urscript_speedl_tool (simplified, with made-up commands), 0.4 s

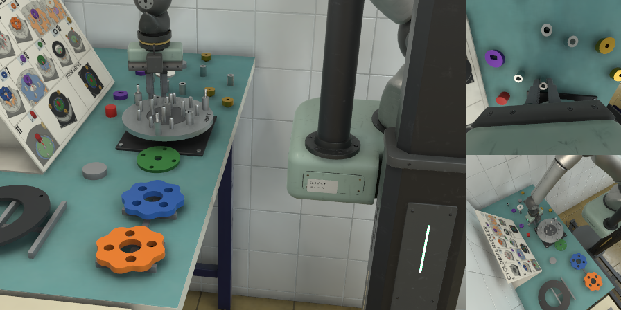R -155 592 1300, 0 100 0, 100 0 4, 15. Camera 614, 0 49 87, 100 -1 0

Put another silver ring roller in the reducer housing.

speedl(in_tool([0.000, 0.000, -0.021, 0.00, 0.00, 0.00]), a=5)
rq_move(255)
